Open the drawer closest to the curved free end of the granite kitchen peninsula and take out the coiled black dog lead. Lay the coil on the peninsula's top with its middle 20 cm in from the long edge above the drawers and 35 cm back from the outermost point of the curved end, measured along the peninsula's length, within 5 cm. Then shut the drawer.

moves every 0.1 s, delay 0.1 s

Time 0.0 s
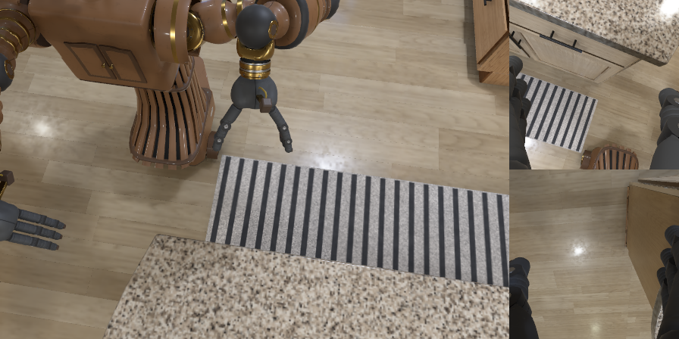C570 R373701290500600500599500485126t500425645i523574647m500574647r477574647e355670370 L497682333497578438402486489126t500576645i523426647m500426647r477426647e539682430

hold
R500499500 L500499500
R500496500e500496500 L500496500e500496500
R500492500e500489501 L500492501e501494499
R500488501e500487501 L500488501e501491499
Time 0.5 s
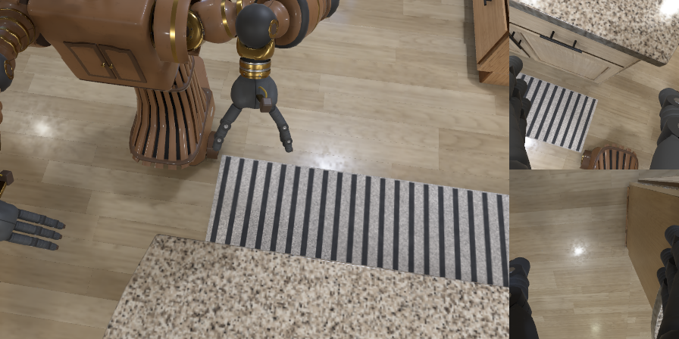C570 R373699290500600500599500485126t500425645i523574647m500574647r477574647e356668370 L497680333497578438402487489126t500576645i523426647m500426647r477426647e539680430

R500486501e500486500 L500486501e500486499
R500482500e500483500 L499482500e500482500
R499479500e500481499 L499479500e499478501
R499476500e499489495 L500476500e497471506
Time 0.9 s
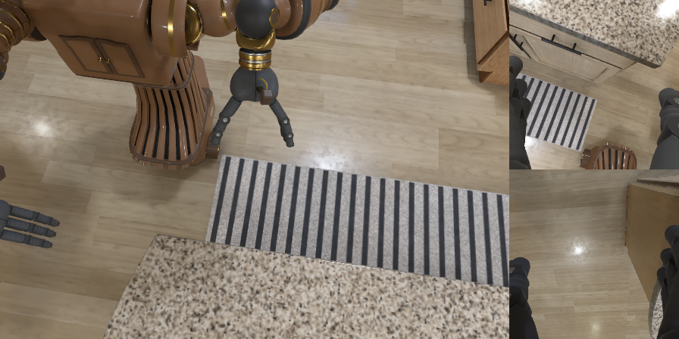C570 R373690290500600500599500485126t500425645i523574647m500574647r477574647e355661369 L497671333496578438402486489126t500576645i523426647m500426647r477426647e539672431

R500474500e499490495 L500474500e496467508
R500475500e500483498 L500474500e497469506
R500476500e500478500 L500476501e499475502
R500477500e500477500 L500477501e500478501
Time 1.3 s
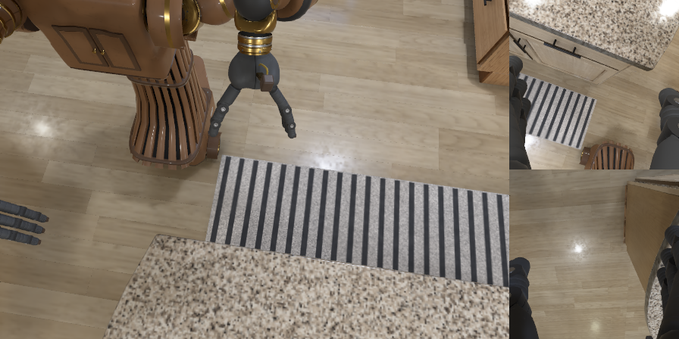C570 R373681290500600499599500485126t500425645i523574647m500574647r477574647e355654368 L497662333497578438402487488126t500576645i523426647m500426647r477426647e538659433

R501478500e500478500 L500478500e501480499
R500478500e500478500 L500479500e501481498
R500478500e500478500 L499479500e501480499
R500478500e500478500 L499478500e500479500
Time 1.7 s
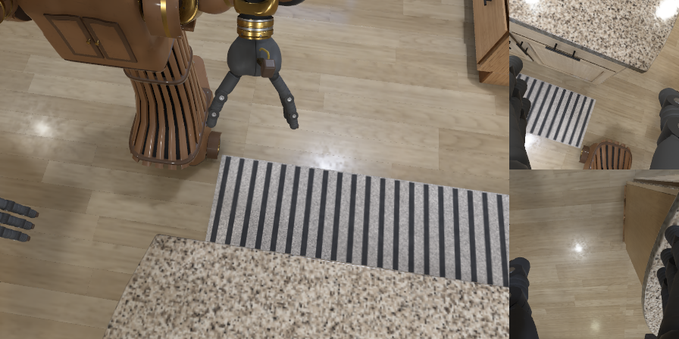C570 R373671290500600500599500485126t500425645i523574647m500574647r477574647e355644368 L497652333497578438402486489126t500576645i523426647m500426647r477426647e538650433

R500477500e500478500 L500477501e500478500
R500477500e500478500 L500477501e500478500
R500477500e500477500 L500477500e500477501
R500477500e500477500 L500477500e499477501
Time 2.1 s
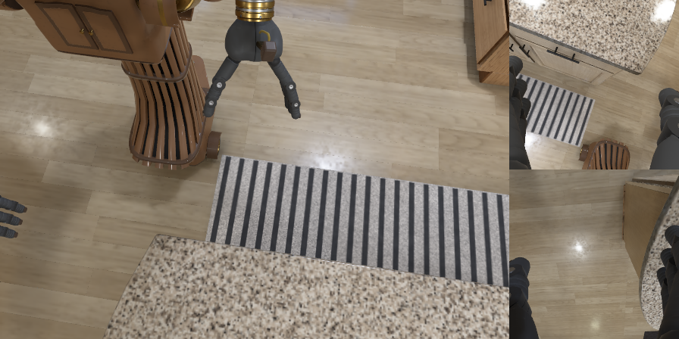C570 R373660290500600500599500485126t500425645i523574647m500574647r477574647e355634368 L497641333497578438402487489126t500576645i523426647m500426647r477426647e538640433

R500476500e500477500 L500477500e499477501
R500476500e500477500 L500477501e499477501
R500476500e500477500 L500477501e499477501
R500477500e500478500 L500477500e500477501
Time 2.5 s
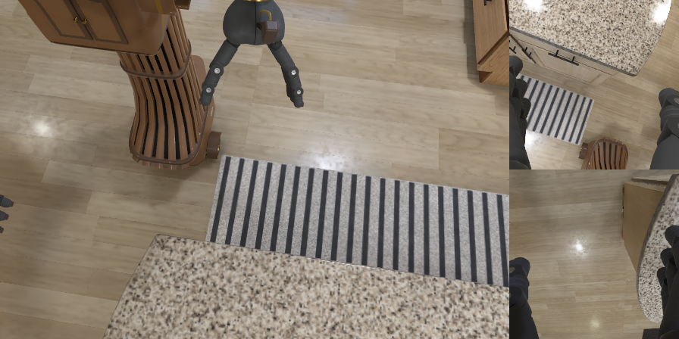C570 R373651290500600499599500485126t500425645i523574647m500574647r477574647e355624368 L497632333497578438402487488126t500576645i523426647m500426647r477426647e538629433

R500477500e500478500 L500477500e500478500
R500478500e500478500 L500477500e500479500
R500478500e500478500 L500478500e500480499
R500477500e500478500 L500477501e500477501
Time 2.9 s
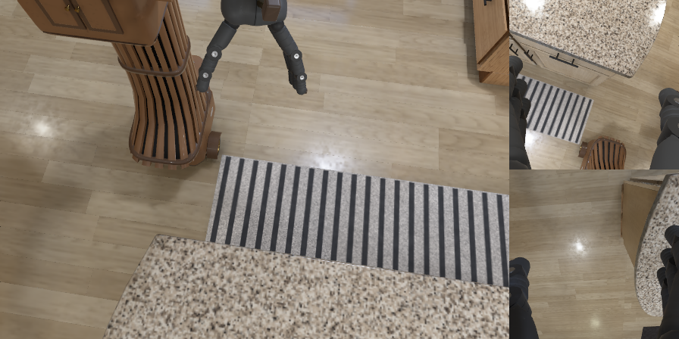C570 R373641290500600500599500485126t500425645i523574647m500574647r477574647e355614368 L497622333497578438402487489126t500576645i523426647m500426647r477426647e538619433

R500477500e500478500 L500478501e500479500
R500477500e500478500 L500478501e500479500
R500477500e500478500 L500478500e500478500
R500477500e500478500 L500477500e499476501
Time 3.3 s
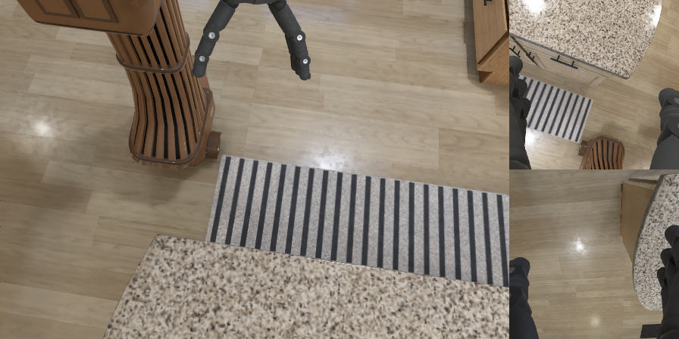C570 R373631290500600500599500485126t500425645i523574647m500574647r477574647e355604368 L497612333497578438402487488126t500576645i523426647m500426647r477426647e538610433

R500477500e500478500 L500477500e500477501
R500477500e500478500 L500477501e500478501
R500477500e500478500 L500477501e500479500
R500479500e500479500 L500479501e501482498
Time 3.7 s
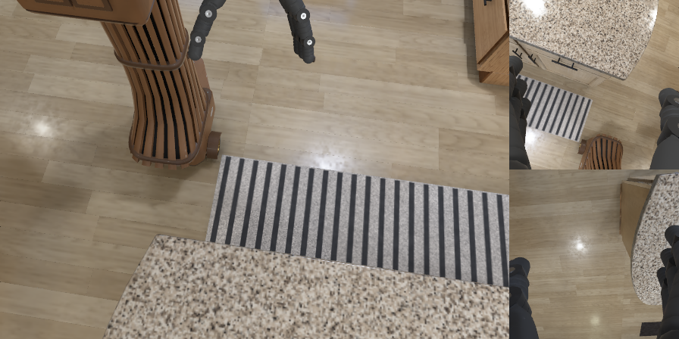C570 R373621290500600499599500485126t500425645i523574647m500574647r477574647e355594368 L497602333497578438402487489126t500576645i523426647m500426647r477426647e538600433

R500482500e500474502 L500482500e503488494
R500485500e501468506 L500486500e505495491
R500488500e501476505 L500489500e503495494
R500492501e500489501 L500492501e500494499
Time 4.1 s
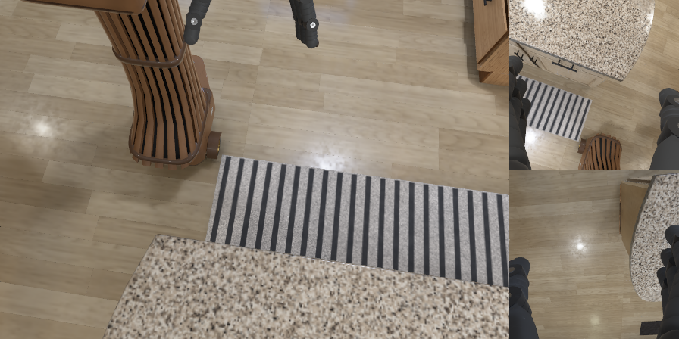C570 R373615290500600500599500485126t500425645i523574647m500574647r477574647e356583370 L497596333496578438402486489126t500576645i523426647m500426647r477426647e539596430

Re500497500 Le499495502
hold
hold
R500498500 L500499500
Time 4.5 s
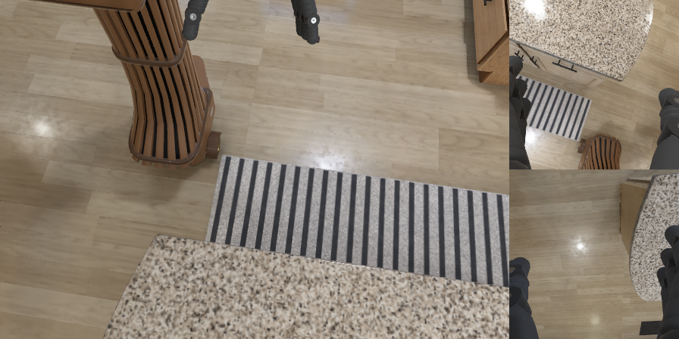C570 R373614290500600500599500485126t500425645i523574647m500574647r477574647e356582370 L497595333497578438402486489126t500576645i523426647m500426647r477426647e539595430

hold
hold
L500500500
L499502497501499502500
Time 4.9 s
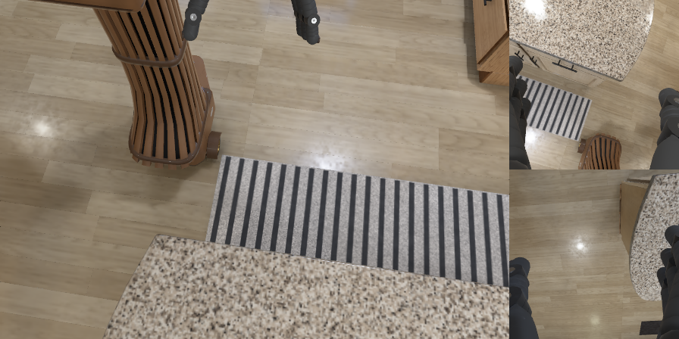C570 R373614290500600500599500485126t500425645i523574647m500574647r477574647e355583369 L497595333497578438402486489126t500576645i523426647m500426647r477426647e539595430

L498506493502497505500
L498511488502495509500
L498517483503493512500
L498523479505490514500
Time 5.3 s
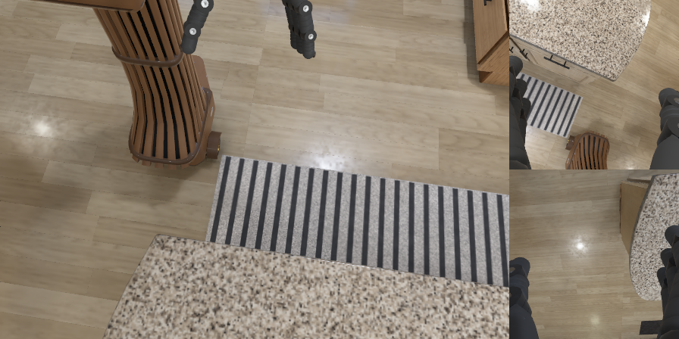C570 R373614290500600500599500485126t500425645i523574647m500574647r477574647e355583369 L496600328491580440405475481126t500576645i523426647m500426647r477426647e540597426

L498528476507488517500
L497532475508486519500
L496537475509484520500
L497543474510482521500
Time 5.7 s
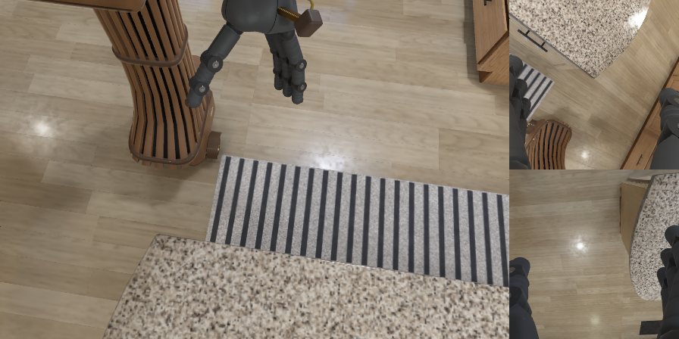C570 R373614290500600500599500485126t500425645i523574647m500574647r477574647e355583369 L495615317480582447422454458126t500576645i523426647m500426647r477426647e540602419

L500549474512479522500
L501555476513477523500e501534480
Re500496501 L502558480514476522500
L503561484516476522500e500533488
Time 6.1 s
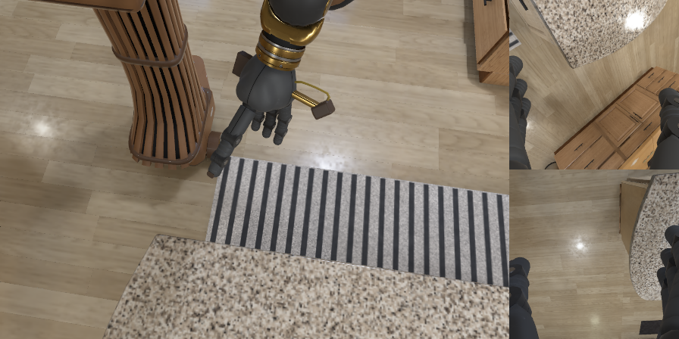C570 R373614290500600500599500485126t500425645i523574647m500574647r477574647e355583369 L495639307467583455460445427126t500576645i523426647m500426647r477426647e541615411

L504562488516475520500
L505563493516474518500
L506561497516475517500
L507559501516477515500
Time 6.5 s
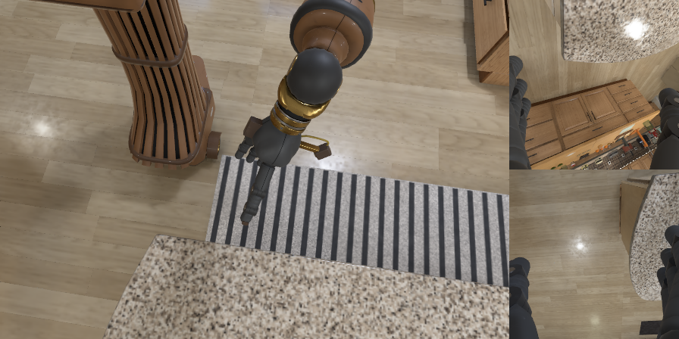C570 R373614290500600500599500485126t500425645i523574647m500574647r477574647e355582369 L497670303458582462513464408126t500576645i523426647m500426647r477426647e540626409

L507555504515478513500
L507550506513480511500
L507542507511483509500
L505534508510486507500
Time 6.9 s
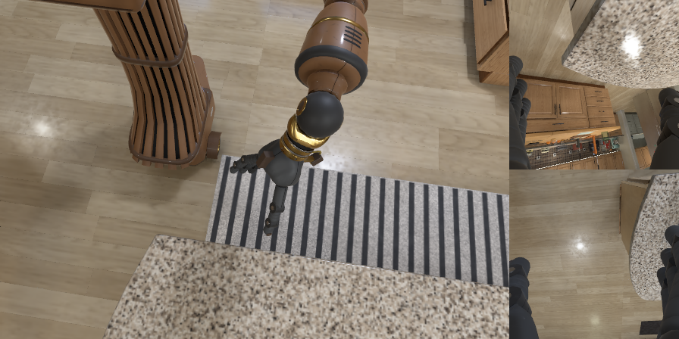C570 R374614290500600500599500485126t500425645i523574647m500574647r477574647e355583369 L500689305455582465541484410126t500576645i523426647m500426647r477426647e539637410

L504526507508489504500
L503518505505493503500
L501508503502497501500
L500502502501499500500
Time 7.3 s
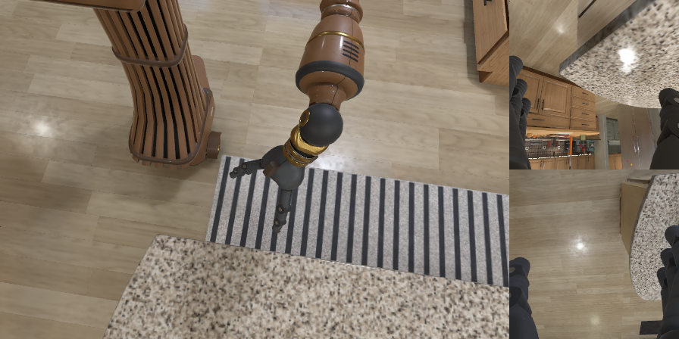C570 R373614290500600500599500485126t500425645i523574647m500574647r477574647e355583369 L501698307454582467552494415126t500576645i523426647m500426647r477426647e539641411

hold
hold
hold
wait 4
L502507499502493504500t500493500i500507500m500507500r500507500
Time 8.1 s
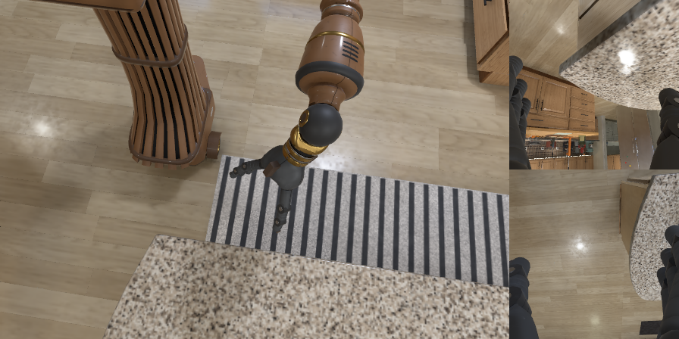C570 R373614290500600500599500485126t500425645i523574647m500574647r477574647e355583369 L501698307454583467552494415126t500576645i523426647m500426647r477426647e539640411

L504517497504485509500t500488500i500512500m500512500r500512500
L506524496505479512500t500489500i500511500m500511500r500511500
L508529495506476514500t500491500i500511500m500511500r500511500
L510532495507473516500t500493500i500511500m500511500r500511500
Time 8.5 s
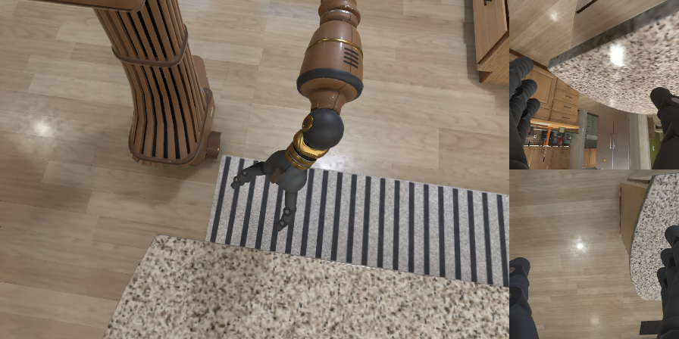C570 R373614290500600500599500485126t500425645i523574647m500574647r477574647e355582369 L503706306452578460571508430109t500564645i523438647m500438647r477438647e537647414

L510534496507471517500t500494500i500511500m500511500r500511500
L510534497507470517500t500494500i500511500m500511500r500511500
L510534498507470517500t500493500i500511500m500511500r500511500
L510534499507470518500t500492499i500511500m500511500r500511500
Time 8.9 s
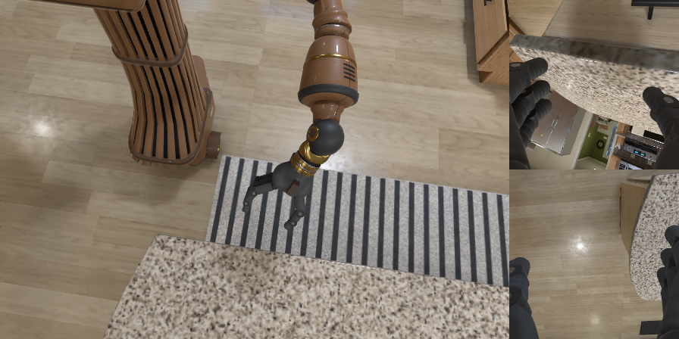C570 R373614290500600500599500485126t500425645i523574647m500574647r477574647e355582369 L507720304453571447588535468088t500558646i523452647m500452647r477452647e534659418

L510533499506470518500t500491499i500511500m500511500r500511500
L510533499506470518500t500490500i500512500m500512500r500512500
L510533500506471519500t500490500i500512500m500512500r500512500
L510532501505471519500t500490500i500512500m500512500r500512500
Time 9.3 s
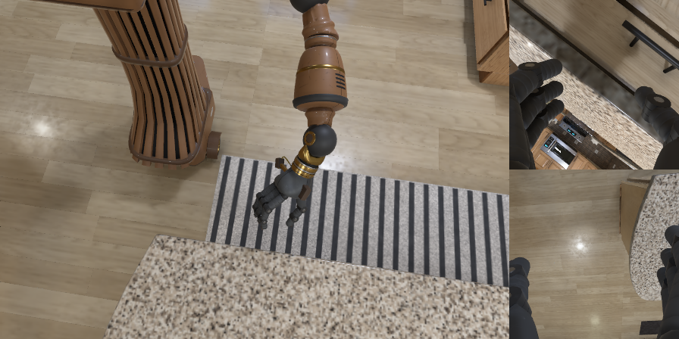C570 R373614290500600500599500485126t500425645i523574647m500574647r477574647e355583369 L512735303461564434578561512065t500548645i523465647m500465647r477465647e528670422

L511532501505471518500t500490500i500506500m500506500r500506500
L511531501504471518500t500489500i500504500m500504500r500504500
L510529500503472518500t500488500
L509526499503475516500t500495500
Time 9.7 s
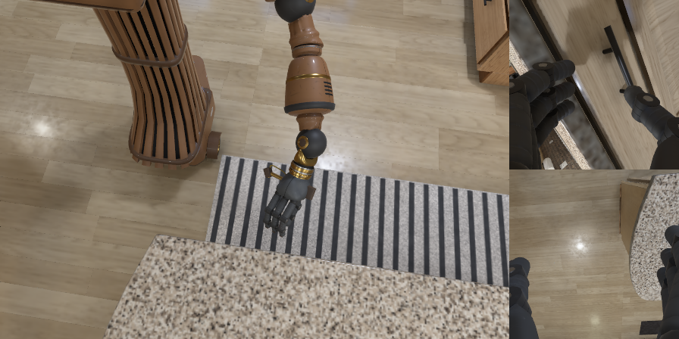C570 R373614290500600500599500485126t500425645i523574647m500574647r477574647e355583369 L517749303474559424545577545045t500536645i523474647m500474647r477474647e520680425

L507523499502479514500t500492498i500505499m500505499r500505499
L505518498501483511500t500496500i500501500m500501500r500501500
L504514499501487509500t500492498i500503499m500503499r500503499
L503507499501493505500t500485496i500507498m500507498r500507498
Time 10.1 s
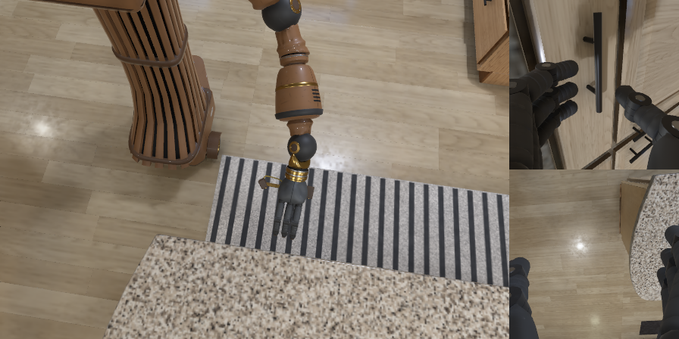C570 R373614290500600500599500485126t500425645i523574647m500574647r477574647e355582369 L520759302486557419513582556035t500529645i523476647m500476647r477476647e514687424

Lt500498500i500498500m500498500r500498500
hold
Li500495501m500495501r500495501
L500500499t500503501
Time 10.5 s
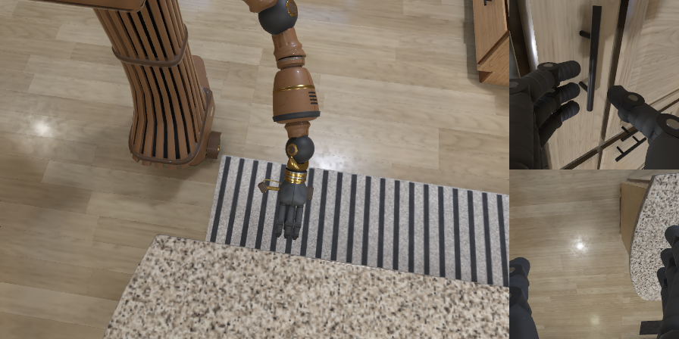C570 R373614290500600500599500485126t500425645i523574647m500574647r477574647e355582369 L521760302488558419509582557030t500524644i523476646m500476646r477476646e513687423

L500504493
L500510485500501501500
L499514479500502502500
L499516476500502502500
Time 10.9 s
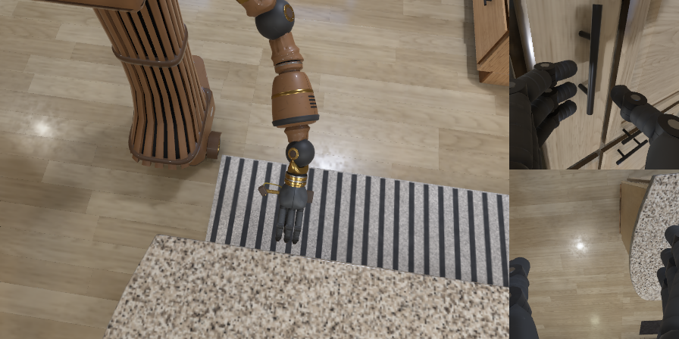C570 R373614290500600500599500485126t500425645i523574647m500574647r477574647e355582369 L521763297486557419509582557033t500526645i523475646m500475646r477475646e508690415

L499515477500502501500
L499513481501502501500
L500510486501502501500
L499507489500501501500
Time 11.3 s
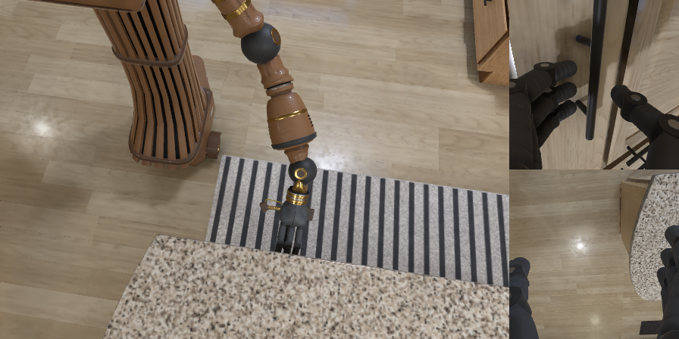C570 R373614290500600500599500485126t500425645i523574647m500574647r477574647e356582369 L520769288482557420509582557033t500526645i523475646m500475646r477475646e500690399

hold
hold
hold
L500499500
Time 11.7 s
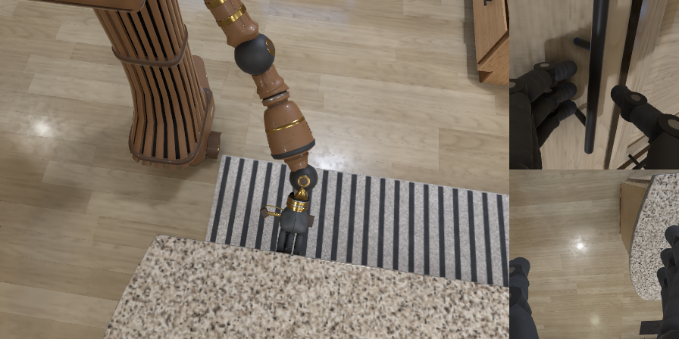C570 R373614290500600500599500485126t500425645i523574647m500574647r477574647e355582369 L520771286481557420508582557033t500526645i523475646m500475646r477475646e499690396

Lt500496500i500504500m500504500r500504500
Li500505500m500505500r500505500
L500500500t500496500
Lt500496500i500505500m500505500r500505500
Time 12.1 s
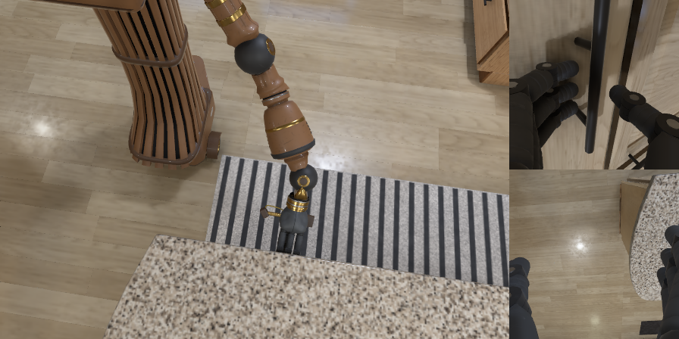C570 R373614290500600500599500485126t500425645i523574647m500574647r477574647e355582369 L520771286481557420508582557027t500523645i523479646m500479646r477479646e499690396

Lt500496500i500505500m500505500r500505500
Lt500496500i500505500m500505500r500505500
Lt500496500i500505500m500505500r500505500
Lt500496500i500505500m500505500r500505500
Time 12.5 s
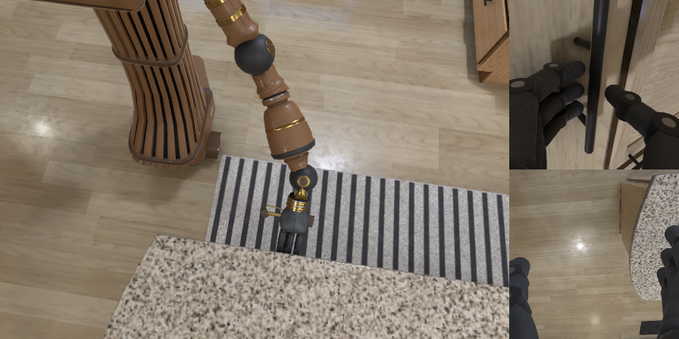C570 R373614290500600500599500485126t500425645i523574647m500574647r477574647e355582369 L520771286481557420508582557017t500519645i523484646m500484646r477484646e499690396

Lt500496500i500505500m500505500r500505500
Lt500496500i500504500m500504500r500504500
Lt500496500i500501500m500503500r500503500
Lt500501500i500501500m500501500r500501500
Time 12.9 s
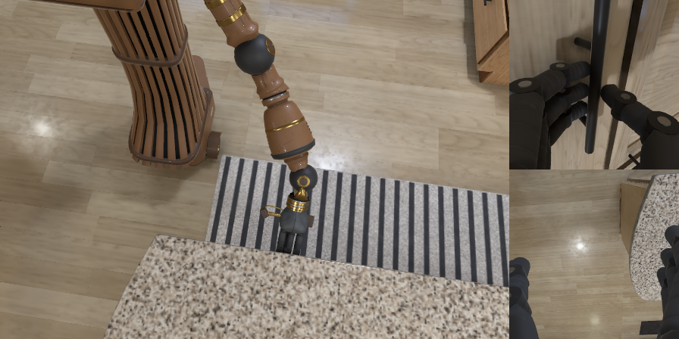C570 R373614290500600500599500485126t500425645i523574647m500574647r477574647e355582369 L520771285481557420508582557008t500514645i523488647m500489647r477489647e499690396

Lt500492497i500506498m500505498r500505498
Lt500483491i500511495m500510495r500510495
Lt500478488i500513494m500513494r500512494
Lt500480490r500511495
Lt500479489i500513495m500512495r500511495
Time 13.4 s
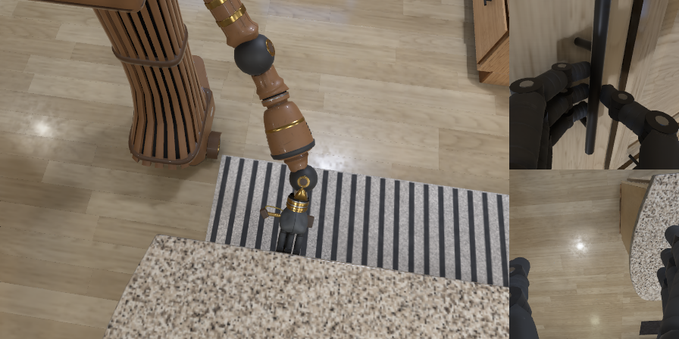C570 R373614290500600500599500485126t500425645i523574647m500574647r477574647e355583369 L520771285481557420508582557004t500512643i523490646m500490646r477491646e499690395

Lt500478488i500514494m500513494r500512495
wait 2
L502499507
L503498513m500513495
L504498521
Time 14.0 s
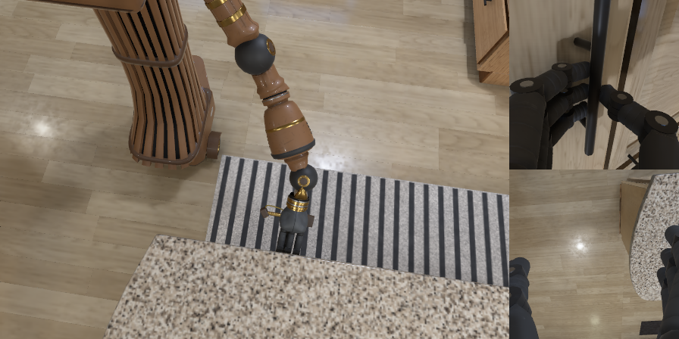C570 R373614289500600500599500485126t500425645i523574647m500574647r477574647e355583369 L520771287481557420508582557004t500512643i523490646m500490646r477491646e500690398

L505498527
L506498533
L506498537t500480489
L507498543501500500500
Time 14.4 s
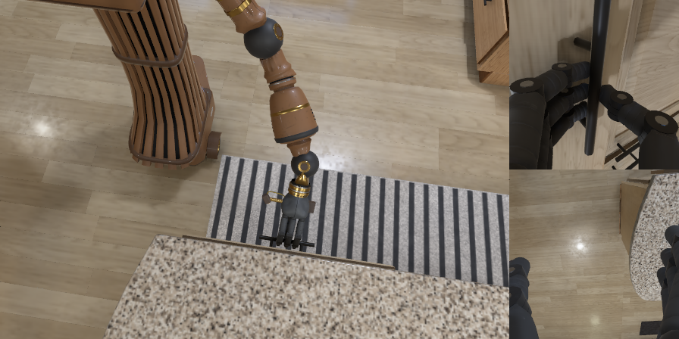C570 R373614290500600500599500485126t500425645i523574647m500574647r477574647e355583369 L522771300481557420508582557003t500512643i523490646m500491646r477491646e506691413

L508498548
L509498551501501499500
L509498552502501499500t500481490i500513495m500512495r500510496
L509498553
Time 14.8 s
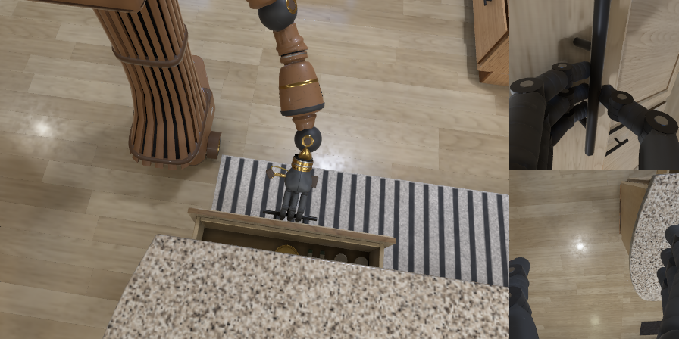C570 R373614290500600500599500485126t500425645i523574647m500574647r477574647e355583369 L525771320481560422509580559003t500512643i523490646m500491646r477492646e516685431

L509498552501500500500m500511495
L509498552502500500500t500481491i500512495
L509498552502500499500t500482491r500509496
L509498553502500499500
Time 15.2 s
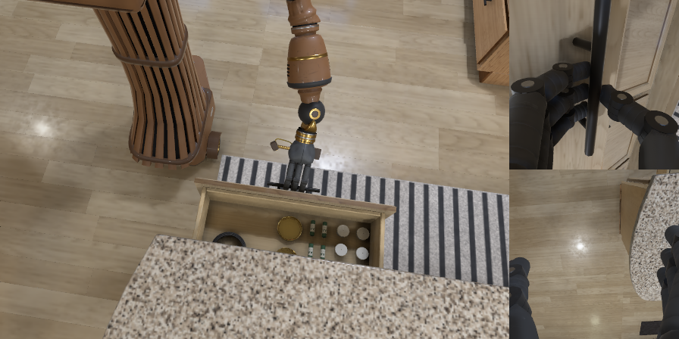C570 R373614290500600500599500485126t500425645i523574647m500574647r477574647e355583369 L529771342481562423509579561003t500512643i523490646m500491646r477492646e524674445

L509498553
L509498551501500500500t500483492m500510496r500508497
L508498549502500499500i500511496
L508498546m500509496
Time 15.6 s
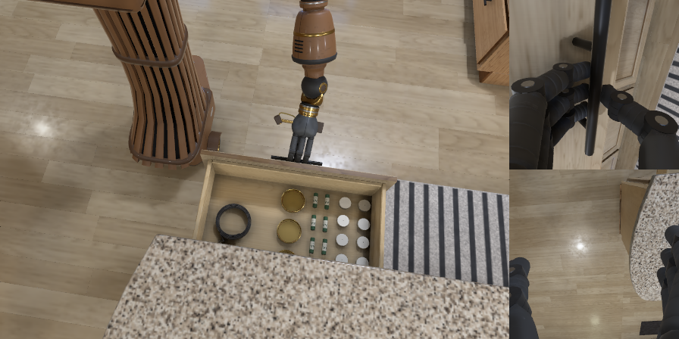C570 R374614290500600500599500485126t500425645i523574647m500574647r477574647e355583369 L532771363482564425509577563003t500512644i523490646m500491646r477492646e529663454

L507498541501500500500t500484492i500510496r500507497
L506498535501500500500t500485493i500509496m500508496
L505498529r500506497
L504498523501501499500t500486493i500508496m500507497
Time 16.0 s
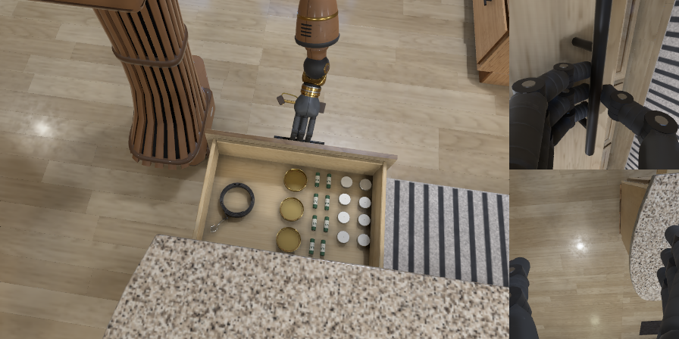C570 R374614290500600500599500485126t500425645i523574647m500574647r477574647e355583369 L534771379482565426509576564003t500512644i523491646m500491646r477492646e530657458

L503498518
L502498511t500486494r500505498
Lt500486493
Lt500485493
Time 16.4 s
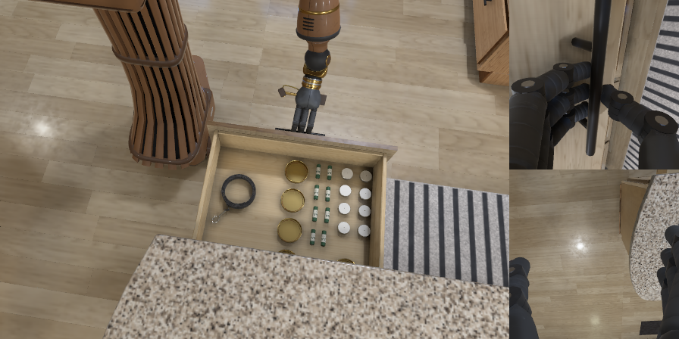C570 R374614290500600500599500485126t500425645i523574647m500574647r477574647e355583369 L535771382482565426510576565004t500513644i523491646m500491646r477492646e531656460

hold
L501498503500500501500t500489495i500506497m500505498r500504498
L500495505500500502500t500496498i500502499m500502499r500501499
L500492508499500504500t500501500i500499500m500499500r500499500
L499489509498500508500t500501500i500498500m500498500r500498500
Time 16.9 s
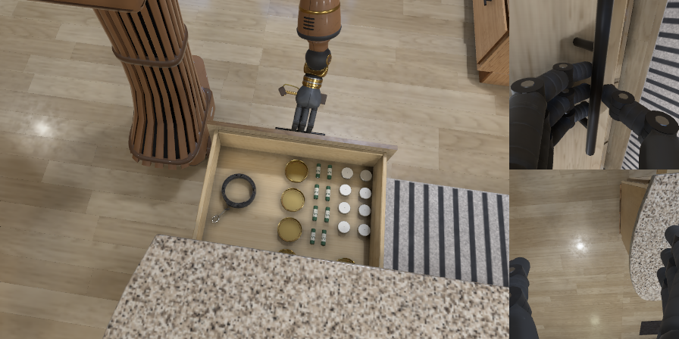C570 R374614290500600500599500485126t500425645i523574647m500574647r477574647e355582369 L535770383480564426507576564008t500516645i523490646m500491646r477491646e531655460

L497486510498500511500t500501499i500496500m500497500r500497500
L495483509497499513500t500501499i500495500m500496500r500497500
L495482506497499515500t500509499i500488500m500487500r500487500
L495481504496499516500t500508500
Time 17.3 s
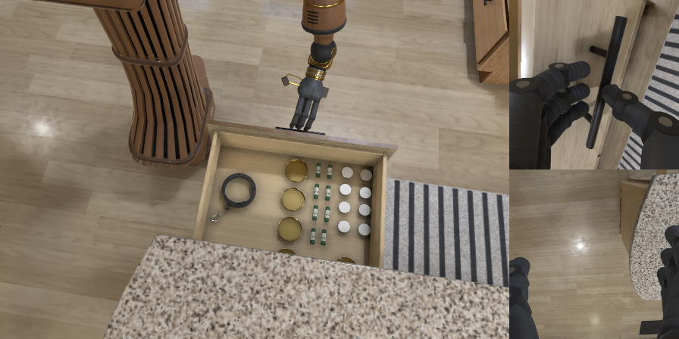C570 R373614290500600500599500485126t500425645i523574647m500574647r477574647e355582369 L533762387467555423489579561021t500521644i523482646m500482646r477483646e533651459

L494480501495499517500
L493478499495499518500
L492476496496499518500t500502500r500498500
L491476493496499518500
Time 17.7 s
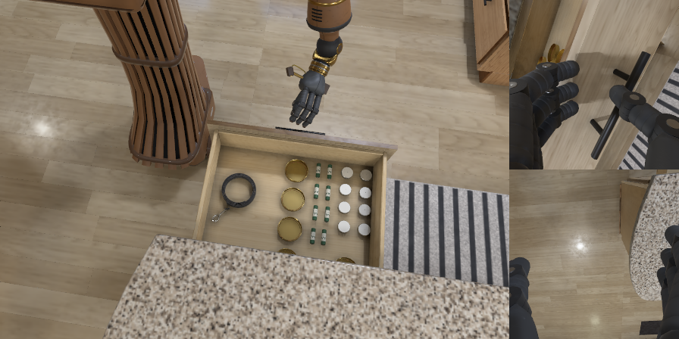C570 R374614290500600500599500485126t500425645i523574647m500574647r477574647e355582369 L530753386457542420470577556030t500525645i523477646m500477646r477477646e533650459

L490476488497499518500i500499500
L487476480498499518500
L483478473500498518500
L478483465505496516500
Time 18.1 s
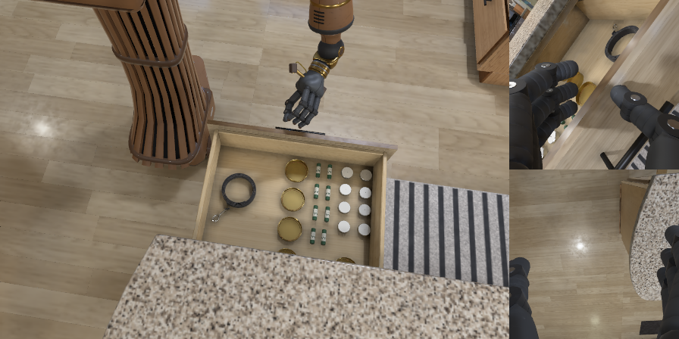C570 R373614290500600500599500485126t500425645i523574647m500574647r477574647e355583369 L524743378450527418448567553031t500526645i523476646m500477646r477476646e535648455

L474490460509495512500
L472498460512493508500
L472505464514492505500
L474509470515491503500
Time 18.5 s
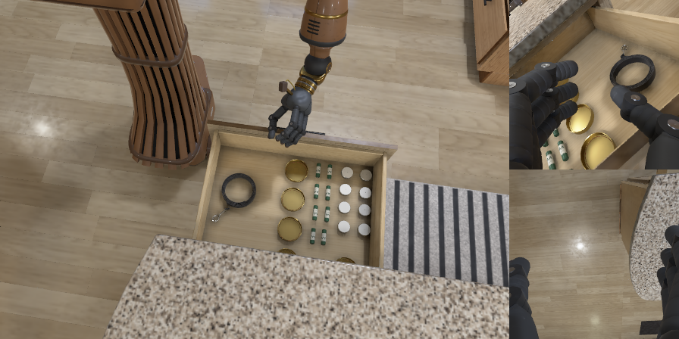C570 R373614290500600500599500485126t500425645i523574647m500574647r477574647e355583369 L512742360454534418435549557031t500526645i523476646m500477646r477476646e538645446

L478512475516491502500
L480513481517492501500
L482514484517493500500
L483514487517493499500
